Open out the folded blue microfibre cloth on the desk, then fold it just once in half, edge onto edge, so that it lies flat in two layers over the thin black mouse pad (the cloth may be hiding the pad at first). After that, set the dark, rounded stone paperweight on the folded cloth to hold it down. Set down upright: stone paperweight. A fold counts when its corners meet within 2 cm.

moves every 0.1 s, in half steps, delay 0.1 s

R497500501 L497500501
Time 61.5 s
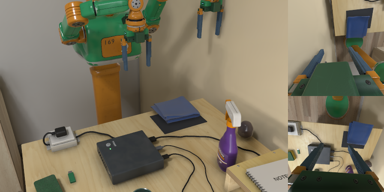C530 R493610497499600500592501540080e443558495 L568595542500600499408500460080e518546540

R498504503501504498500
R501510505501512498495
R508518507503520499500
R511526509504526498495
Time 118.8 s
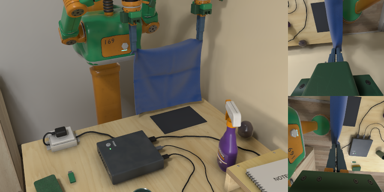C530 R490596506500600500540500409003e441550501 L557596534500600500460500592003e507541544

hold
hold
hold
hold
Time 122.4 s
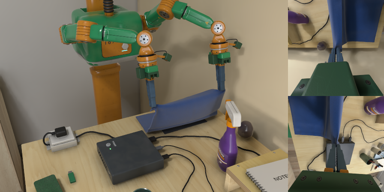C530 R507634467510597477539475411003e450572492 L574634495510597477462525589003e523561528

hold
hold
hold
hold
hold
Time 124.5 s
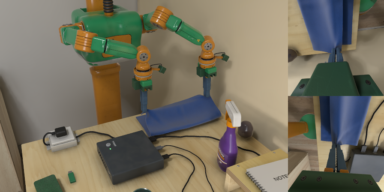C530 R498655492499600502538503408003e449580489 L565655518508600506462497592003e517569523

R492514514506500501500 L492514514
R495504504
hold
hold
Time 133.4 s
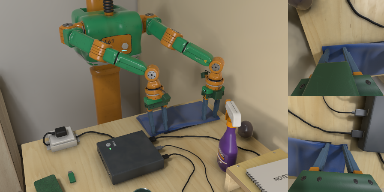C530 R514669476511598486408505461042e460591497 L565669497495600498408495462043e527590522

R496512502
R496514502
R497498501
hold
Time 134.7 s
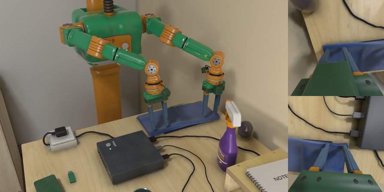C530 R514662477512598486408506462043e459588495 L565662497495600498408495462043e525586522

R496472502 L499472502
R499484502 L499486502
L496496502
L496498502
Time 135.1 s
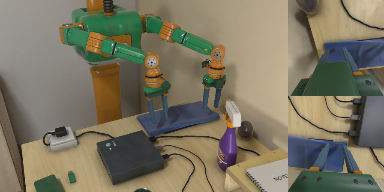C530 R514656477512598486408506462043e458584495 L565657497495600498408495461043e525583522

hold
R496500502500500500505 L495498501500500500496
R497500505 L480500498498502508500
R500500509500500500511 L462500490494502515496
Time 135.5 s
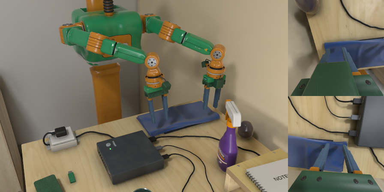C530 R514657477512598487408506462048e458584495 L564657497494600497408494462039e524582522

R503500515 L445500483490502522500
R505502519500500500503 L431500479487502527496
R505508519 L425506478488502530500
R504512516 L426514476488502530496
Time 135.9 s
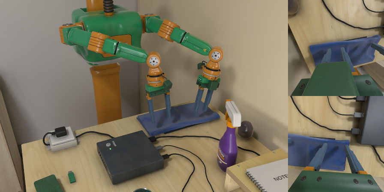C530 R516657480511598486408505461057e459584496 L552657492477597490410475464031e524581521

R504514514 L438518479488500525500
R503518511499500502500 L453520485491500520496
R500524504 L474524492495500513500
R497528501 L492528498497500505496
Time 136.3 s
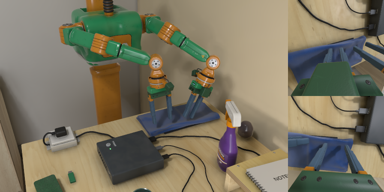C530 R517661482510598486408504462057e462586498 L541661488461590483416457467023e524584521

R498526499 L497524498
R499522497 L497516501501500498496
R498520499 L499514502
R497518498 L498512499498500499496
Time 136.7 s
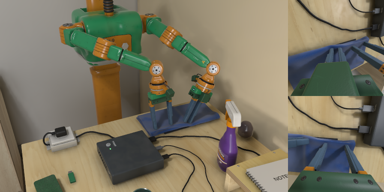C530 R517667482510599486408504461057e463591500 L540666488460590483416456467014e526588522

R496510500 L497508501
R497502501 L497502501500500500497
L497502501
R497498501 L497498501500500500497
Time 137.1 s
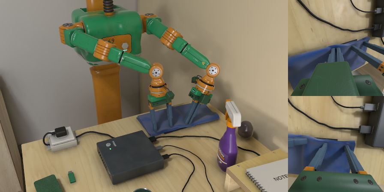C530 R517669481510598486408504462056e464593500 L540668487460590483416456468005e527590522

R497486501 L497486501
R497470501 L497470501
R496452502 L496452502
R495442504e488472489 L495442504
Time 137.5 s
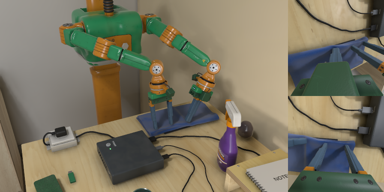C530 R517664481510598486408504462057e463590500 L541663487460590483416456468000e526587522

R496462502 L495460504
R496488502
R496500502
hold
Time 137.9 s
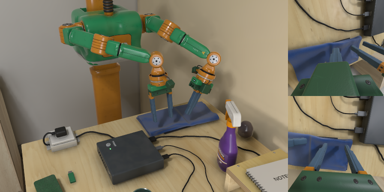C530 R517658481510598486408504461057e462586498 L540656487460590483416456468000e524582522

R495496501 L499498502498498499508
R483484506500498500500 L507494499497496494500
R469472510502496501500 L521488496494494490508
R455456511503496502500 L534482492490492485500
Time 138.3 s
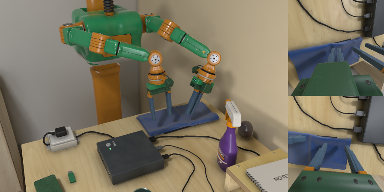C530 R515655482510598486408504460057e460584497 L542656487463591481416458467014e523581521

R444444514502494504500 L544480491487488479511
R434440515503492506500 L549476491484486475500
R427440516505490507500 L552474490485486473511e483488497
R423442514508490507500 L553474488485486473500
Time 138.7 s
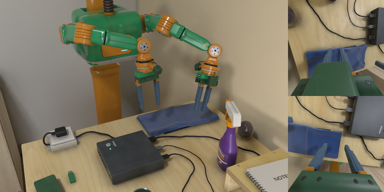C530 R503643484509599488410503456057e449574490 L553651485480593468413468462035e522577522

R418444511508488507500 L555474488485486473510
R418446511507488508500 L555472488485484473500
R418448511507488508500 L554472489485484473511
R418448511507486508500 L554472489484486472500
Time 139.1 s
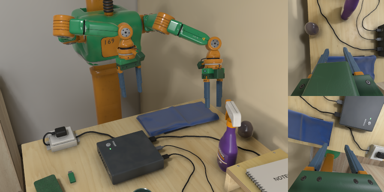C530 R486630486506600493415502448057e433566487 L566645482502590457413481455056e519574521

R420448512507486508500 L556472490484486472511
R425452510507488508500 L556472490485486473500
R435458509507490508500 L554470489484486475508
R452468507506494506500 L549474491484486475500
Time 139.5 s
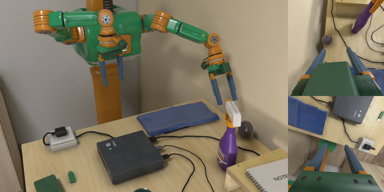C530 R469619488503600498420501440057e417562488 L578639479524582449415492448076e517573521

R467480506504496505500 L545476493488486477504
R482490504 L534482496491490483500
R494496503501498503500 L522488498493494489500
L510494499
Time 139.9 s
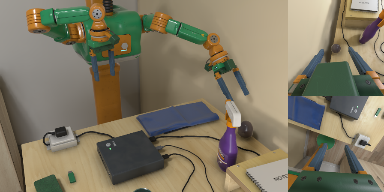C530 R463615489501600500422501438057e412562490 L587635478540573445419499441080e517574521

hold
hold
hold
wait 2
R502500501
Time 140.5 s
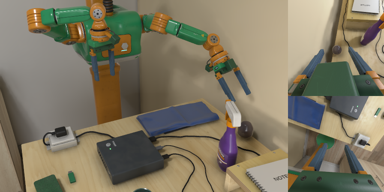C530 R463615489501600500422500437057e412561490 L588634477541572444420500440080e517574521

hold
hold
hold
R499504502 L499502502
R499518502e501512503 L499516502e502518501
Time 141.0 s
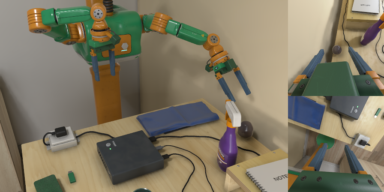C530 R464615489501600500422500437057e412561490 L588634477541572444420500440080e517574521

R497534501e501530503 L498534503e500534500
R499544502e501542498 L499544502e500544500
R499548502e502544497 L499548502e503546499
R499544502e503542499 L501542503e503542499
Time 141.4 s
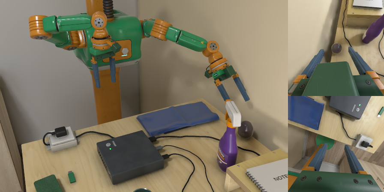C530 R464624489500600500422500437057e412567490 L588642477541572444420500440080e517580521

R499540502e503540499 L499538502e500542500
R499536502e503538499 L498534503e500538500
R499524502e503534502 L498524503e499532502
L499510502
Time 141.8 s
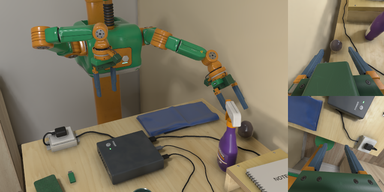C530 R464632489500600500422500437057e412576490 L588651477541572444420500440080e517589521

hold
hold
hold
R497502501
L501504498
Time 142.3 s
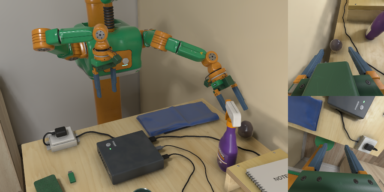C530 R464633489500600500422500437057e412578490 L588652477541572444420500440080e517591521

L509516489
L516528479
R501500503 L521536475499500497500
L523538472
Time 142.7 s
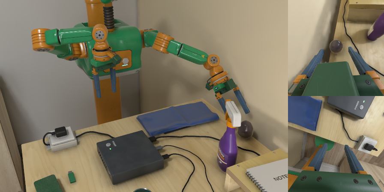C530 R463633489501600500422500437057e412578490 L590655475541572445420500440080e520594521

L524538470
L522536473
L517530478
L512522484
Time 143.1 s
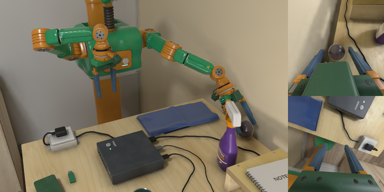C530 R464633489501600500422500437057e412578490 L596664468541572445420500440080e528604523

L504510493498502499500
hold
hold
L497498501498500499460
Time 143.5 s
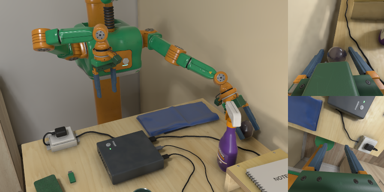C530 R464633489501600500422500437057e412578490 L598667466541572444420500441080e532608525

L499500502500500500460
L498500503500500500460
L498498503500500500490
L498498503500500500490
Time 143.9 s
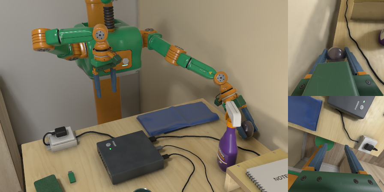C530 R464633489501600500422500437057e412578490 L598667465541572444420500441055e532608525

L498498503498500499490
hold
hold
hold
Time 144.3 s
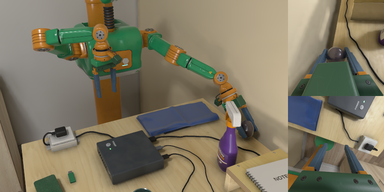C530 R464633489500600500422500437057e412578490 L598667465541571444420500441055e532608525

hold
L495476504500500500500
L491454508
L473448515500510500500
L454450524500522500500
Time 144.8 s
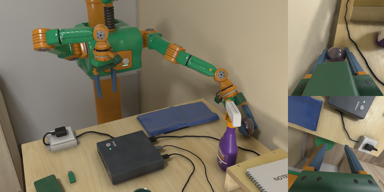C530 R464633489500600500422500437057e412578490 L597663466541572444420500441055e530604524

L444462530502530501500
L439478530502536501500
L437486531502538501500
L437488531502538501500
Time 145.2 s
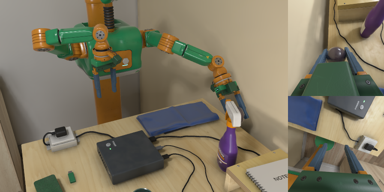C530 R464633489500600500422500437057e412578490 L586655471529572436409500459055e523594522

L437488531502538501500
L437488531501536503500
L437492531501536503500
L439494527502538501500
